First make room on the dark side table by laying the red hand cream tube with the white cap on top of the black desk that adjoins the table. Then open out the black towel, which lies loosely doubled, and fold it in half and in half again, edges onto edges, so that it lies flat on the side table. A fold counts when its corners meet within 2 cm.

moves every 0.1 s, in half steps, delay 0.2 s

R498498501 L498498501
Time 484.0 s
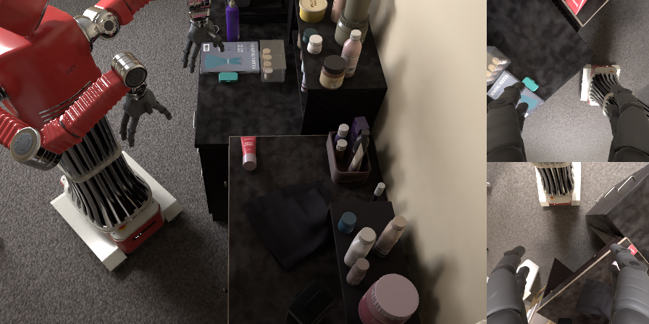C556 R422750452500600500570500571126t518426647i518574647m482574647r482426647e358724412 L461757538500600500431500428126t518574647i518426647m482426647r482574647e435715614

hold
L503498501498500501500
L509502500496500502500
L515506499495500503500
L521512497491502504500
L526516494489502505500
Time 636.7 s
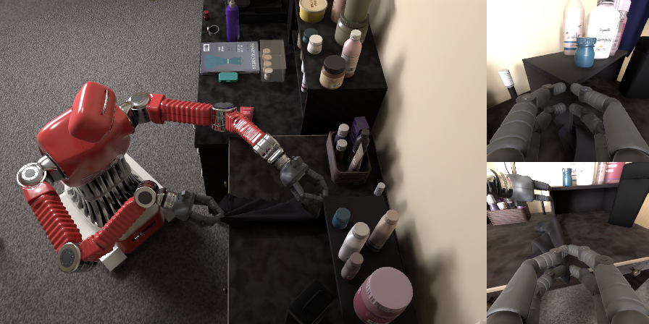C556 R475803402594531483482501402000t518496646i518506647m482507646r482490646e360826377 L557787409570521431430501429006t518511646i518489647m482490646r482510646e477810513

R486492502
hold
R489494501
R489494501
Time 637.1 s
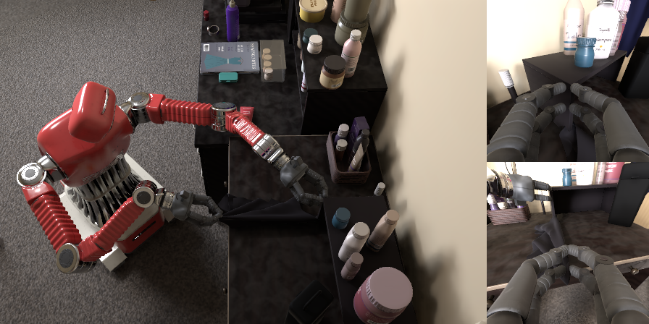C556 R474803402594531483482501402000t518496646i518506647m482507646r482490646e359827376 L556787409570521431430501429006t518511646i518489647m482490646r482510646e477810513

Lt501496499
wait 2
R492494502
R487494502
R485494501
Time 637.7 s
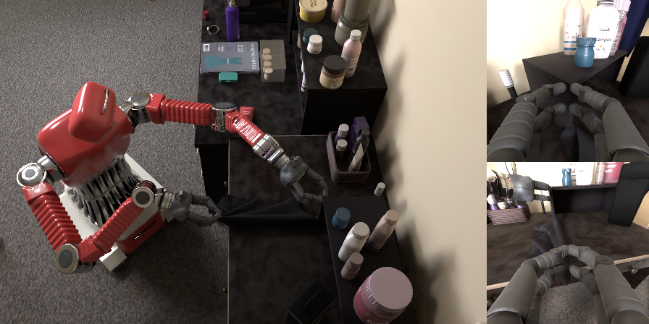C556 R474803402594531483482501402000t518496646i518506647m482507646r482490646e359827376 L556787409570521431430501429006t519511647i518489647m482490646r482510646e477810513

R485494501 Lt500496499
R492496502
R494498501
R494496501
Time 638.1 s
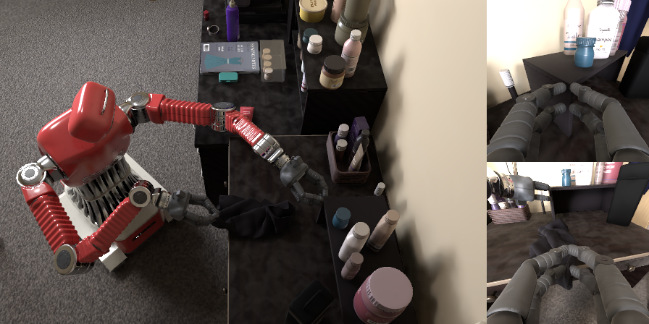C556 R471802402594531483482501402000t518496646i518506647m482507646r482490646e357827375 L557787409570521432430501429005t519510647i518489647m482490646r482510646e477810513

R495496503
R493496503
R493496503
Lt499497500
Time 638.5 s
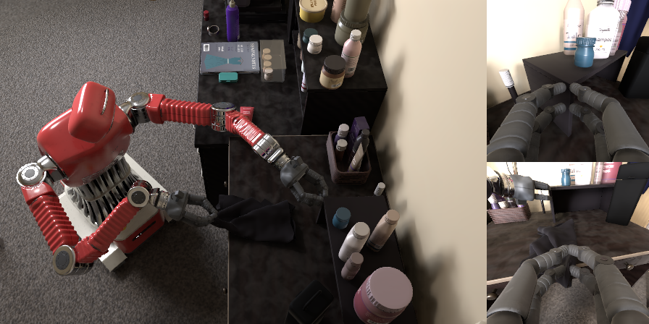C556 R470802402593531483482501402000t518496646i518506647m482507646r482490646e357827374 L557787409570521432430501429005t519510647i518489647m482490646r482510646e477810513

hold
Lt500498499
Lt500498499
hold
Lt500498499
R496496502
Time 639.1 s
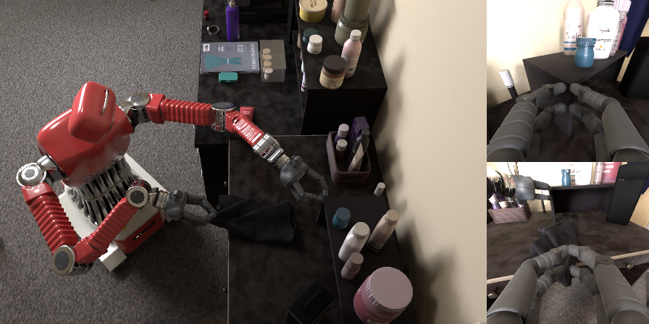C556 R470802402593531483482501402000t518496646i518506647m482507646r482490645e356827374 L556787409570521432430500429005t518510647i518489647m482490646r482510646e477810513

R494496501
R493496499
R494498501 Lt501498499
R492498502
R492498502
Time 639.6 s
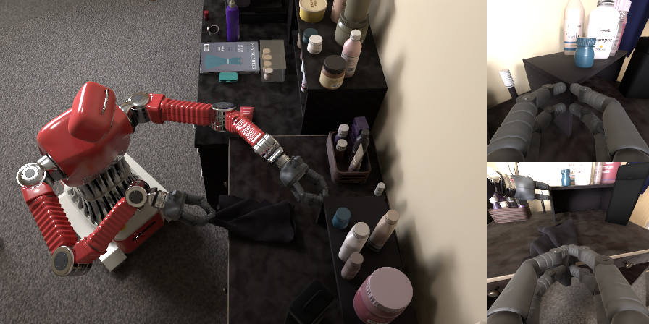C556 R469802402594531483482501402000t518496646i518506647m482507646r482490645e356827374 L557787409570521432430500429005t518510647i518489647m482490646r482510646e477810513

R492496502
R494496501
R494496501
R492498502
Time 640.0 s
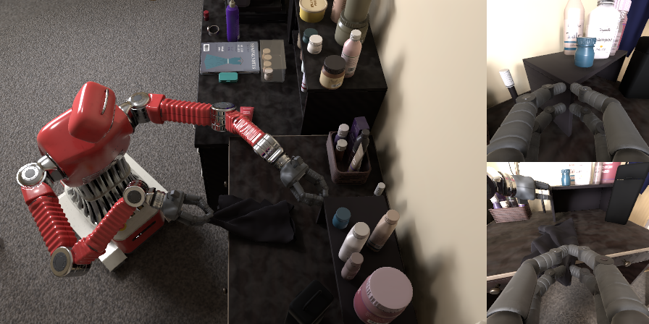C556 R467802403594531483482501402000t518496646i518506647m482507646r482490645e355827373 L557787409570521432430500429005t519511646i518489647m482490646r482510646e477810513

hold
R498496501 Lt500498500
hold
hold
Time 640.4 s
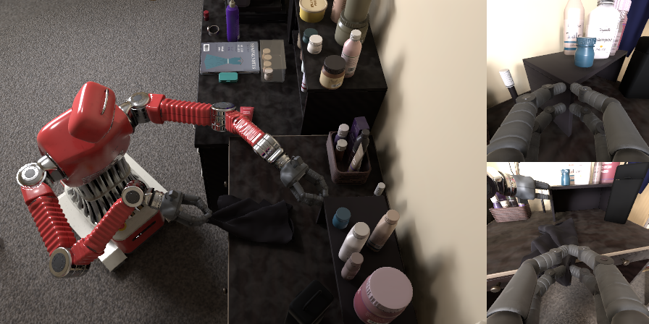C556 R466802402593531483482501402000t518496646i518506647m482507646r482490645e354827373 L557787409570521432430500429006t519511647i518489647m482490646r482510646e477810513

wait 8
Lt500499499
hold
hold
hold
L503496501
L505496502t500498499
L507496501
L507496501
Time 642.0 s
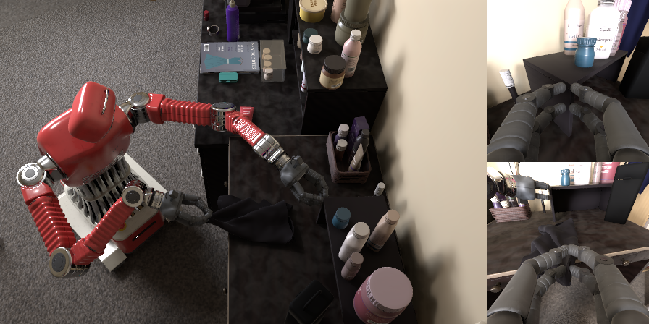C556 R466802402594531483482501402000t518496646i518506647m482508646r482490645e354827373 L557787409570521432430500429006t518511646i518489647m482490646r482510646e477810512

L507496501t500498500
L507496501t500498500
L507496501
L507496501
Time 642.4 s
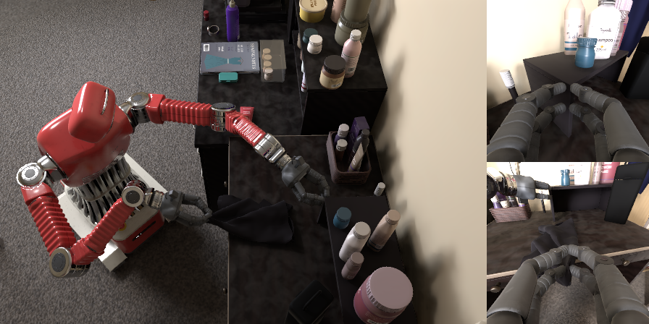C556 R466802402594531483482501402000t518496646i518506647m482508646r482490645e354827373 L558787409570521432430500429005t518511646i518489647m482490646r482510646e477809512

L507496501
L507498501t500499501
L507498501
L507498501
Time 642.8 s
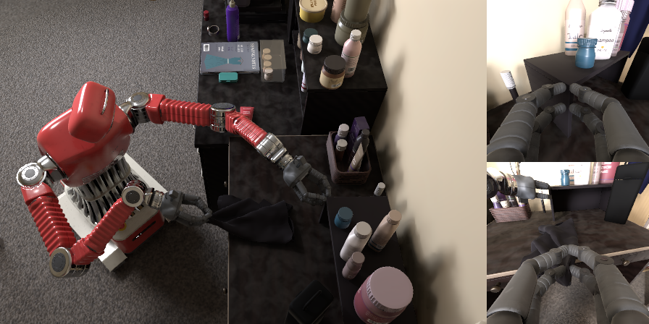C556 R466802402593531483482501402000t518496646i518506647m482508646r482490645e354827373 L559787409570521432430501429005t518510646i518489647m482490646r482510646e476809511

L509498500
L508498498t501500500
hold
Lt501501500
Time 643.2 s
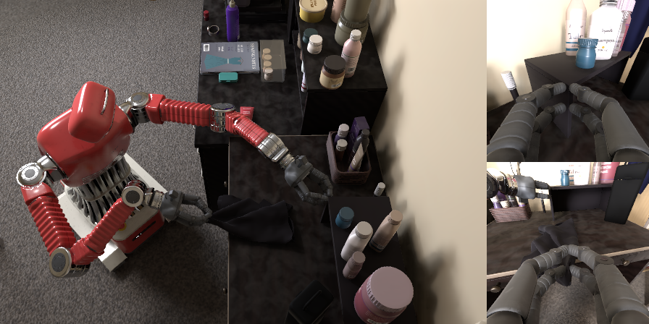C556 R466802402594531483482501402000t518496646i518506647m482508646r482490645e354827373 L560787410570521432430501429004t518509647i518489647m482490646r482510646e476809510

hold
hold
L481492516t500501500
L459488530
L449484537
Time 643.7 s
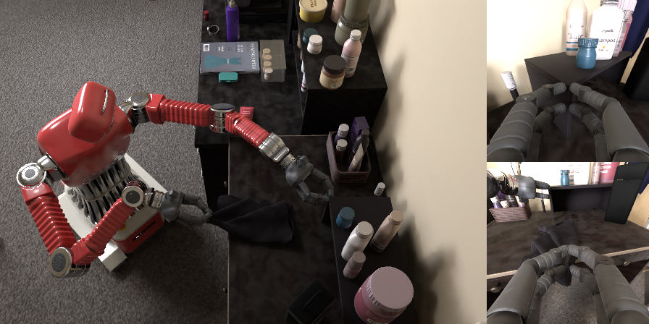C556 R466802402593531483482501402000t518496646i518506647m482508646r482490645e354827373 L560787410570521432430500429005t519510647i518489647m482490646r482510646e476809510

L449486537499502498500t500502500i500498500m500498500r500502500
L451500537489502490500t500503500i500497500m500496500r500504500
L452512538477502480500t500502500i500498500m500498500r500502500
L449518537472504473500t500504500i500496500m500495500r500505500
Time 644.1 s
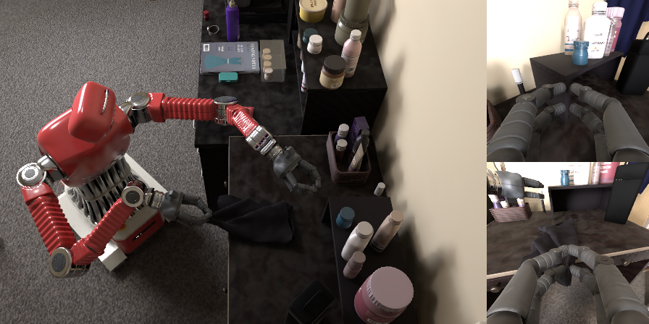C556 R466802402594531483482501402000t518496646i518506647m482508646r482490645e354827373 L550785418570519431430501429007t519512647i518488647m482489646r482511646e479811522

L451512532472504473500t500502500i500498500m500498500r500502500
L459504517480506481500t500505500i500495500m500495500r500505500e495572522
R503498505 L502500504500500500500t500505500i500494500m500494500r500505500
R502496504 Lm500495500
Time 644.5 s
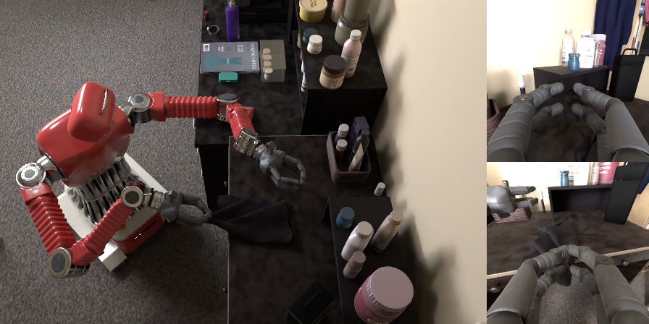C556 R466802402594531483482501402000t518496646i518506647m482508646r482490645e354827373 L541787424570498429429500430014t519515647i518485647m482485646r482515646e480824537

hold
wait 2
L501500502
Le500492504
hold
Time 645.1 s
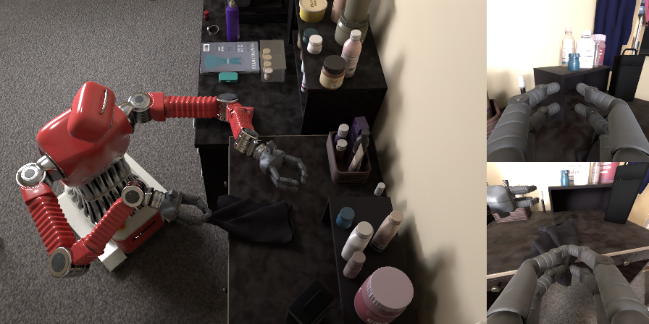C556 R466802402594531483482501402000t518496646i518506647m482508646r482490645e354827373 L541786424570497429429500430024t519520647i518480647m482480646r482520646e480824537

L499492503e499486507
hold
hold
hold
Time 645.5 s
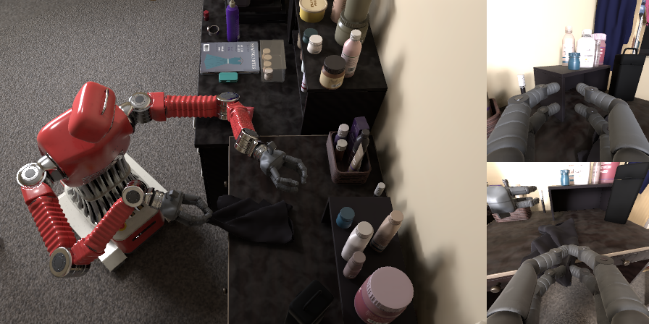C556 R466802403594531483482501402000t518496646i518506647m482508646r482490645e354827373 L541786424570497429429500430025t519520647i518480647m482480646r482520646e480822538

hold
hold
hold
hold
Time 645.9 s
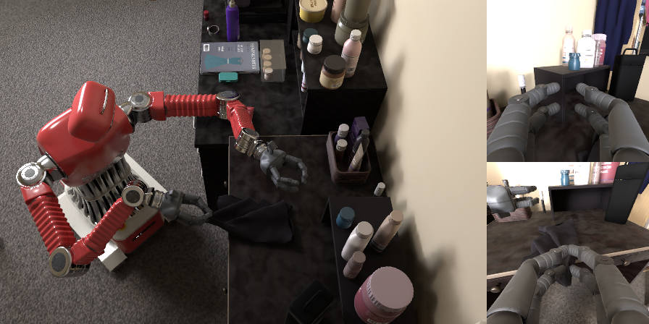C556 R466802403593531483482501402000t518496646i518506647m482508646r482490645e354827373 L541786424570497429429500430025t519520647i518480647m482480646r482520646e480821538

hold
R498498501
hold
hold
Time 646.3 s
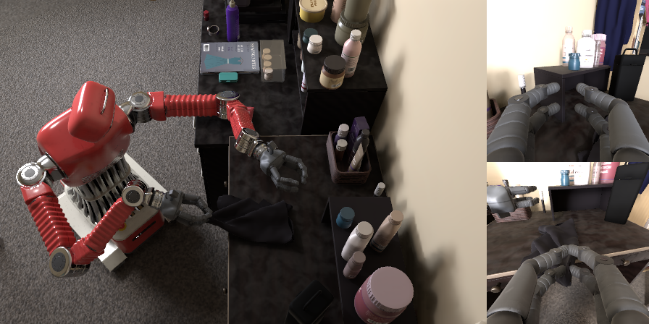C556 R466802403593531483482501402000t518496646i518506647m482508646r482490645e354827373 L541786424570497429429500430025t519520647i518480647m482480646r482520646e480821538

Re496498502 Le498496501
L498498501
Re495496503 Le496496502
R500502500
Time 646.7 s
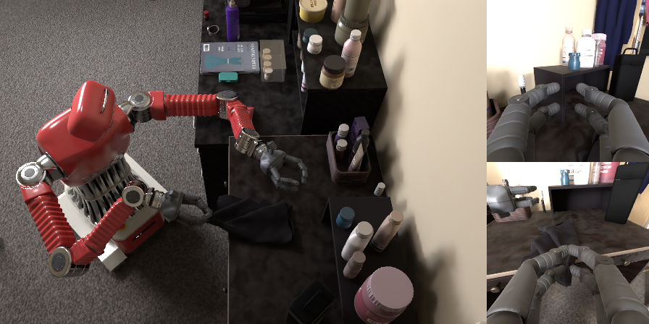C556 R466802403594531483482501402000t518496646i518506647m482508646r482490645e354827373 L541786424570497429429500430025t519520647i518480647m482480646r482520646e480821538

Re494496501 Le496494502
hold
Re493494503 Le496492502
hold
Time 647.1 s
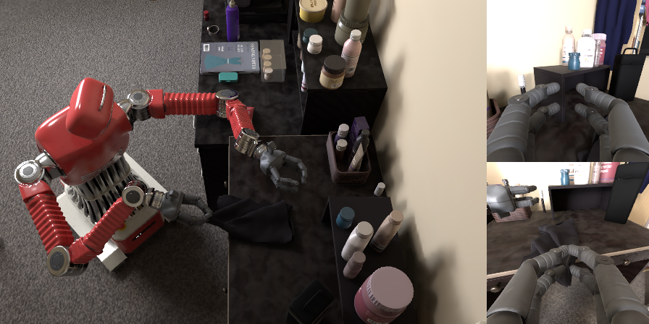C556 R466802403593531483482501402000t518496646i518506647m482508646r482490645e353826373 L541786424570497429429500430025t519520647i518480647m482480646r482520646e479820538

Re493492503 L499494503e495490503
Re490494502 Le495492503
Re491492504 Le495490503
Re493494503 Le495492503
